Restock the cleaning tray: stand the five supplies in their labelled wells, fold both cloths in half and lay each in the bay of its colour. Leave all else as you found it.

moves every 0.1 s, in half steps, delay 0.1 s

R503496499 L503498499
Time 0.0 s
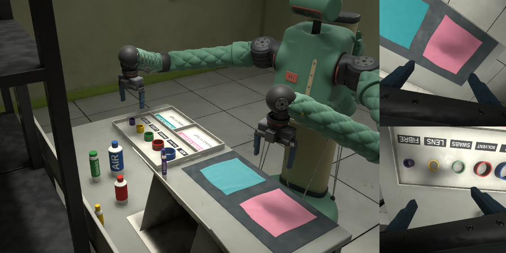C528 R435670628502600500578498437110e462660742 L566668508499600500577501437110e683662508

R503492499 L502494501
R502482501e499492487 L502484501e492490502
R503468502e498476489 L503470502e492474502
R504454501e499464487 L504456501e492464502
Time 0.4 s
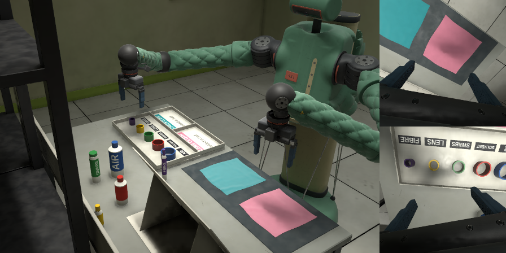C528 R435668628502600500578498437110e462659742 L566666508499600500577501437110e683661508

R504446501e497462483 L504448501e490458500
R503446499e497460483 L503446499e487456501
R502452501e499464484 L503452499e489460502
R503450499e499460484 L502450501e489458502
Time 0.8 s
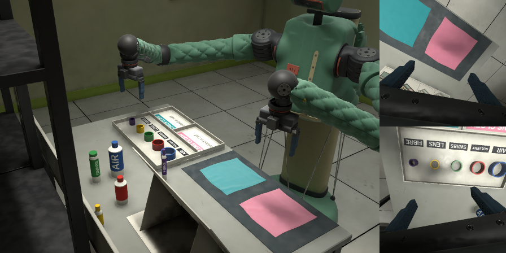C528 R435658628502600500578498437110e462650742 L567655508499600500577501437110e683652508

R503452499e497460486 L502454501e492458502
R503450499e497460486 L503452499e490458500
R503456502e499466487 L504458501e492464502
R503456502e499464487 L504456501e492464502
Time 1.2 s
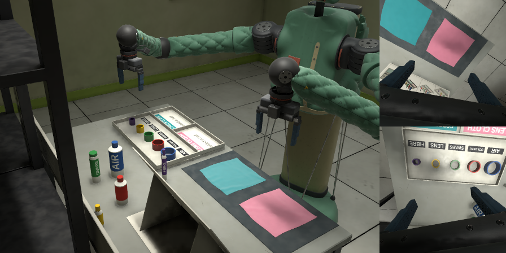C528 R435648628502600500578498437110e462641742 L566646508499600500577501437110e682642508

R503454499e497462486 L502454501e492460502
R503456499e499464484 L503456499e490462500
R503458499e497466486 L503460499e492464502
R503464499e499468487 L504466501e492468502
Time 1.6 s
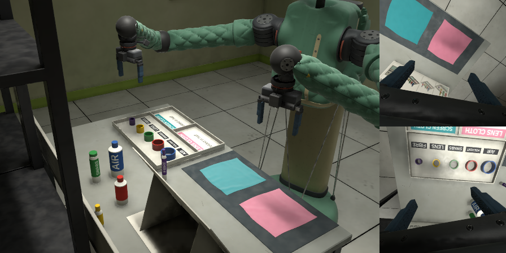C528 R435640628502600500578498437110e462632742 L566637508499600500577501437110e683634508

R504476501e501478488 L503478502e493478503
hold
hold
L503498499
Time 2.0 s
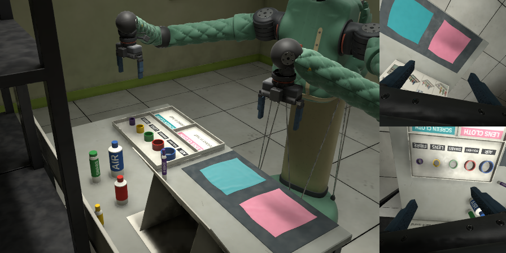C528 R435636628502600500578498437110e462626743 L567634508499600500577501437110e683628508

R502494501
hold
B501500501
B505499505
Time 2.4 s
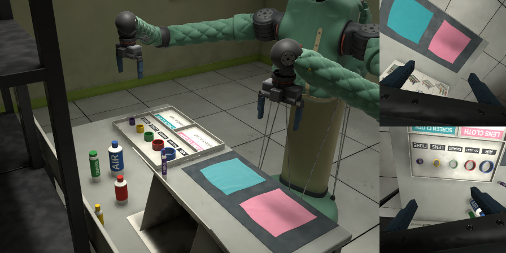C528 R435636628502600500578498437110e462626743 L566634508499600500577501437110e683628508

B510497510
B516496515
B520496520
B525495524
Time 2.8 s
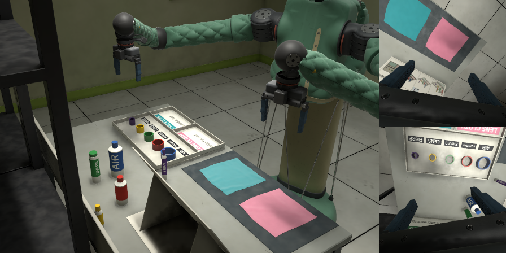C528 R433636617502600500580498440110e458626735 L569634502499600500579501439110e685628507

B528494527
B529494529
B530493530
B529493529
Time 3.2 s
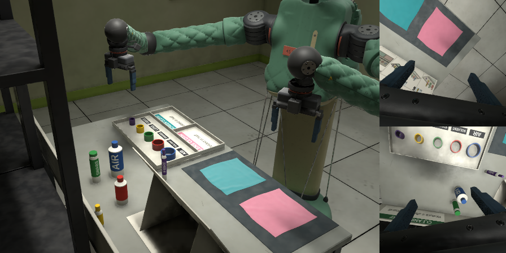C528 R431636592502600500584498446110e446626712 L575634488499600500584501446110e691628502

B528494528
B525495524
B521496520
B516497516
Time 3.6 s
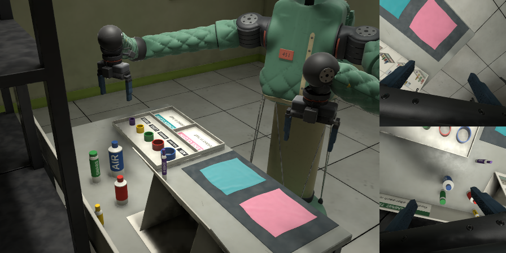C528 R430636568502600500588498453110e436626688 L582634475499600500588501453110e696628498

B510498510
hold
hold
hold
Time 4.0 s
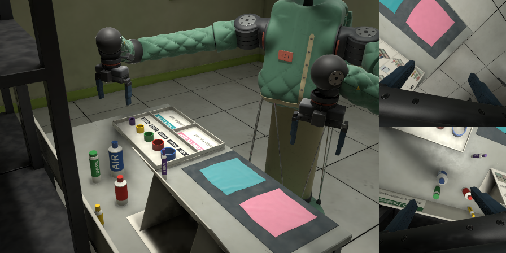C528 R431636560502600500589498455110e432626679 L585634472499600500589501455110e699628497

hold
hold
R500518497497508503490e500500497
R497540497493518504472e500496514
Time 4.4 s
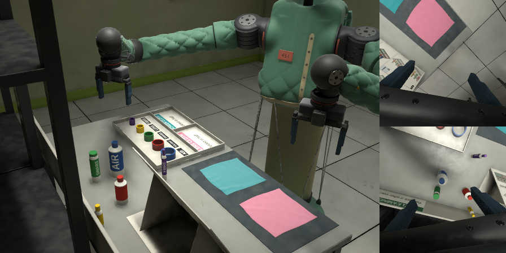C528 R431637560502600500589498455110e433626678 L585634471499600500589501455110e699628497

R495562494491526505500e501506513
R495576489490532507472e504522507
R496584487488536508500e505530506
R493586490488536511500 L503498500
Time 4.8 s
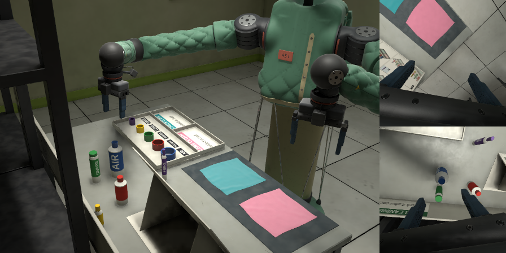C528 R430651558497600494578498437074e433626683 L585634472499600500589501455110e699628497

R495582494491534511500
R497576494491534511500
R499556496491526508500
R500538500494518505500
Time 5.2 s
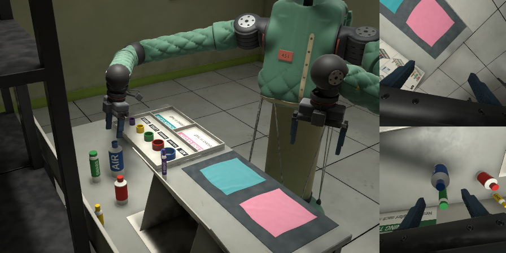C528 R429669557487599489560499420074e434632687 L585634472499600500589501455110e699628497

R500518503
hold
hold
hold
hold
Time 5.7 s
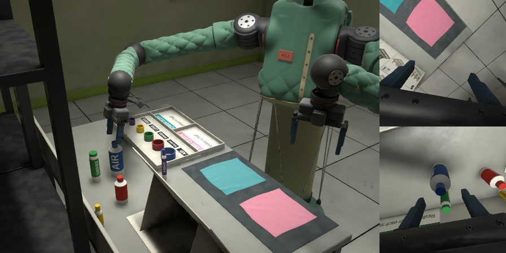C528 R428673557485598488555498417074e434633688 L585634472499600500589501455110e699628497

hold
R504492499
R506492500
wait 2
R501498501
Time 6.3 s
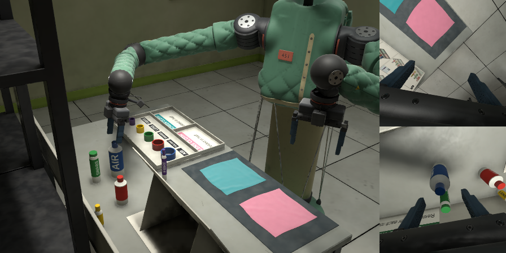C528 R429673557485598488555498417074e434633688 L585634472499600500589501455110e699628497

R498516504
R498538507
R500556508
R500558506
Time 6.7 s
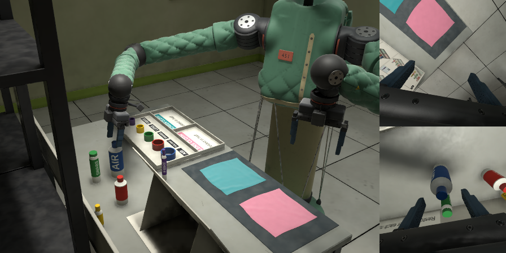C528 R428678558485598488555498417074e434634689 L585634472499600500589501455110e699628497

R503552503
R503540500
R503528500
R501516501
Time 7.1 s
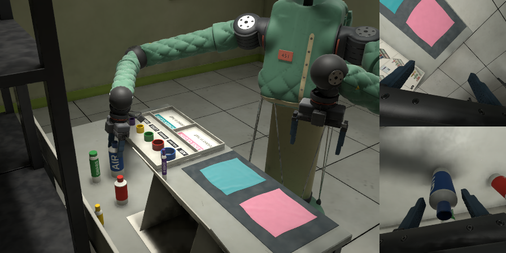C528 R428689558485598488555498417074e435637690 L585634472499600500589501455110e699628497

R503506503
hold
hold
R503496500500500503474
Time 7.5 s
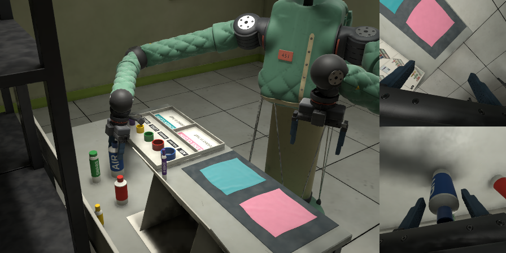C528 R428691558485598488555498417074e435638690 L585634472499600500589501455110e699628497

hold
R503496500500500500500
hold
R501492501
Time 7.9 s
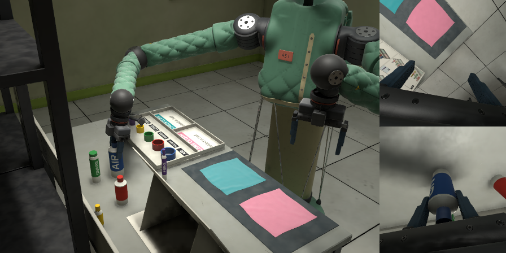C528 R428691558485598488555499417052e435638690 L585634472499600500589501455110e699628497

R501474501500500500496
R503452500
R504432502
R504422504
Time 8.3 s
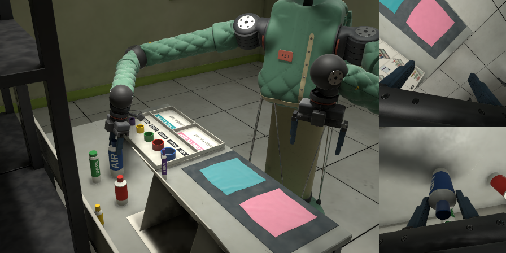C528 R428685558485598488556499417053e435637690 L585634472499600500589501455110e699628497

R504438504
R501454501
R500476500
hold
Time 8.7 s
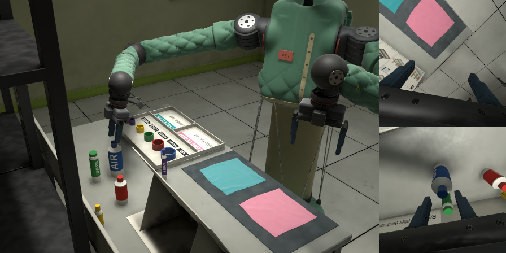C528 R428674558485598488555498417048e434633690 L585634472499600500589501455110e699628497

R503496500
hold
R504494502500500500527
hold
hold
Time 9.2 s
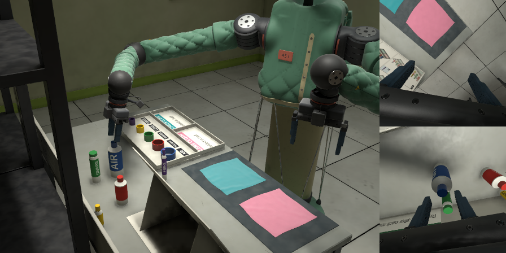C528 R428674558485598488555499417048e434633689 L585634472499600500589501455110e699628497

hold
hold
hold
hold
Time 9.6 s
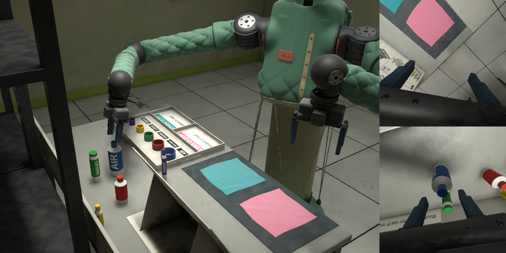C528 R428674558485598488555499417073e434633690 L585634472499600500589501455110e699628497

hold
R503500500
R501518499
R502538496
R502552496
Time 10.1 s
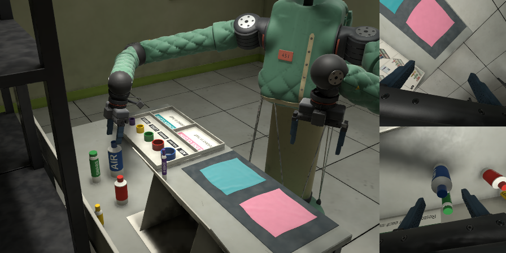C528 R428675558485598488555499417075e434633689 L585634472499600500589501455110e699628497

R503558497
R503548500
R501534501
R501520501
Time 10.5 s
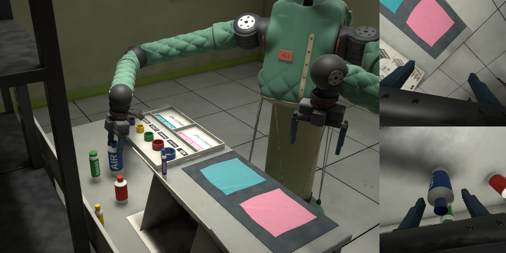C528 R428687557485598488555499417075e435637689 L585634472499600500589501455110e699628497

R501512501
hold
hold
R503496500499500501472
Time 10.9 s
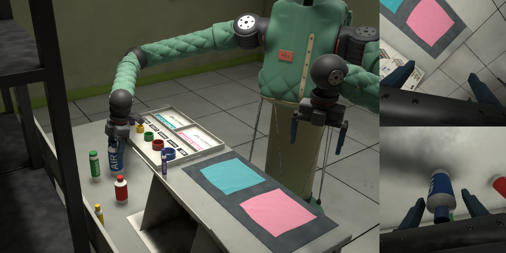C528 R428691557485598488555499417075e435638689 L585634472499600500589501455110e699628497

hold
hold
hold
R501496501
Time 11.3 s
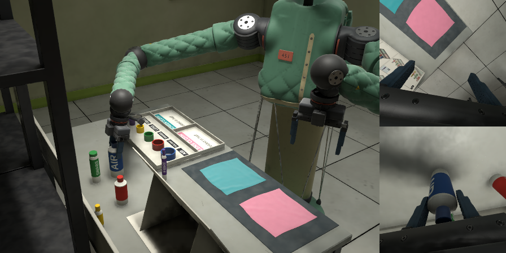C528 R428691557484598488555498417052e435638689 L585634472499600500589501455110e699628497

hold
R501496501500500500494
hold
R503492500
R504474502
R504450502
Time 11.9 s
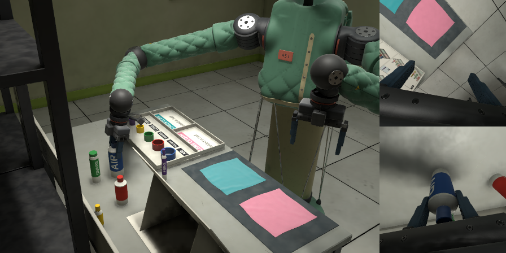C528 R428691557485598488556498417052e435638689 L585634472499600500589501455110e699628497

R503428503
R503420503
R501434504
R501452501
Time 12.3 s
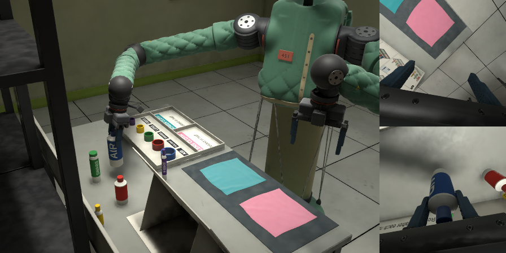C528 R428677558485598488556498417052e434634690 L585634472499600500589501455110e699628497

R501474501
hold
hold
hold
R524486511
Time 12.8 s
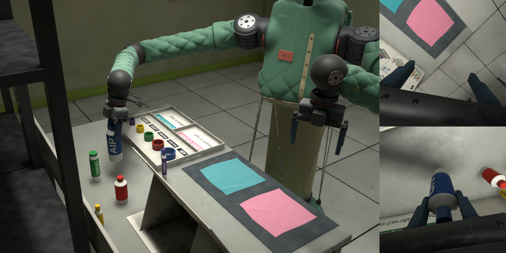C528 R428673558485598488556498417052e434633689 L585634472499600500589501455110e699628497

R547480524
R575478539
R593482547
R599488553
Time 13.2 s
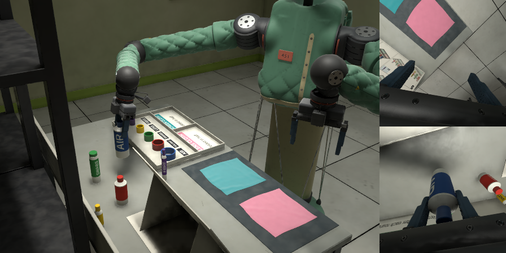C528 R436670563484598487555498417052e434631694 L585634472499600500589501455110e699628497

R597496557
R597500560
R601502561
R600510557
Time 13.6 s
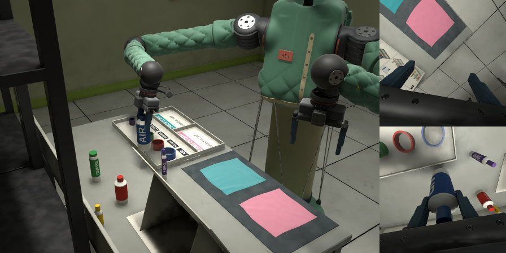C528 R456670574484598487556498417052e434628702 L585634472499600500589501455110e699628497

R589522548
R565532535
R538532520
R517520509
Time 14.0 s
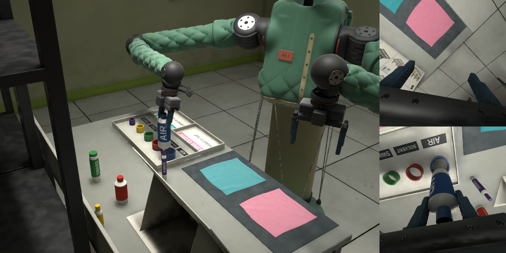C528 R474674585484598487556498417052e435628706 L585634472499600500589501455110e699628497

hold
R504496502
hold
R504496502
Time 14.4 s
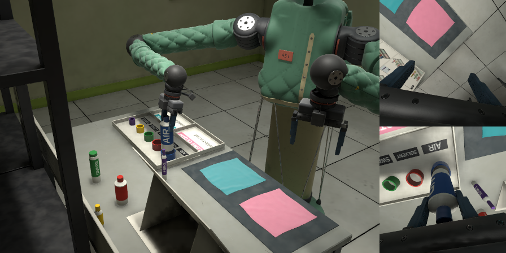C528 R476677586485598488556498417052e435629707 L585634472499600500589501455110e699628497

R504504502
R504512502
R504518502
R504522502
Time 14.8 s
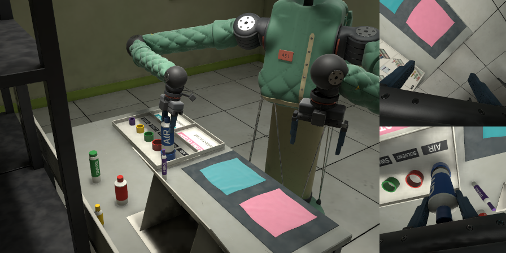C528 R476679586485598488555498417052e435629707 L585634472499600500589501455110e699628497

R503522503
R501520501
R501520501
R503520500
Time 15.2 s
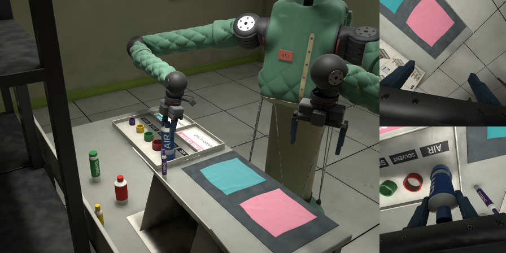C528 R476685586485598488555498417052e436631707 L585634472499600500589501455110e699628497

R503510500
hold
hold
R503496503501500501517
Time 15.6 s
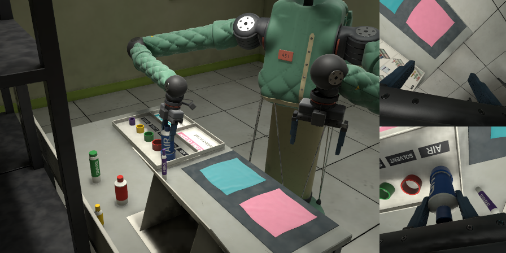C528 R476688586485598488555498417052e436632707 L585634472499600500589501455110e699628497

hold
R503496500500500500500
hold
R501492501
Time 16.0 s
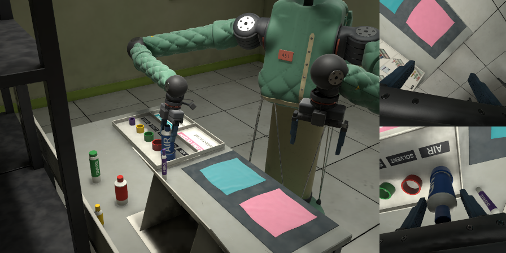C528 R476688586484598488555499417069e436632707 L585634472499600500589501455110e699628497

R501474501
R501450499
R504422499
R503406494500498500503
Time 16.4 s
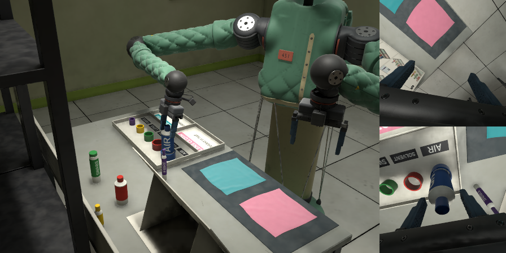C528 R476681586484598488556499417069e436631707 L585634472499600500589501455110e699628497

R491408473498488504500
R473422445496478507495
R456454421496472507500
R445480406494470505493e497522429
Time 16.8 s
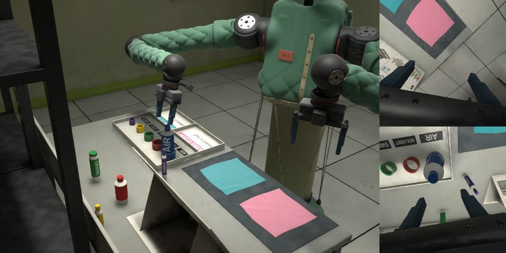C528 R472664578483597484564499424071e434629701 L585634472499600500589501455110e699628497

R445500403494472505500e498524431
R448506404493472507500
R452512402493470507500
R452514399493472507500
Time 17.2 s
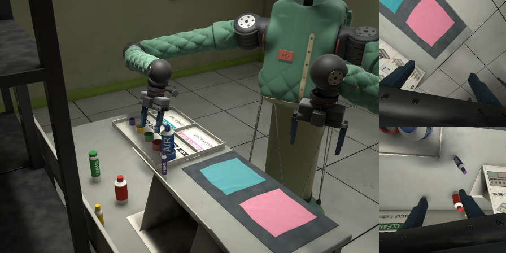C528 R460664557484596477579499439065e434632689 L585634472499600500589501455110e699628497

R449520399490472507500
R451528404490472507500
R449532408491470505500
R452532408491470505500
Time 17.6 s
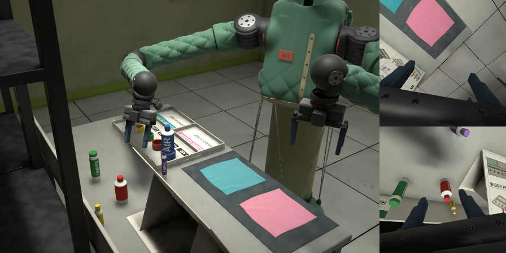C528 R450670536486594469590499457065e435638676 L585634472499600500589501455110e699628497

R456536412490472504500
R462540418490476504500
R472540438493480504500
R484532466494486503500
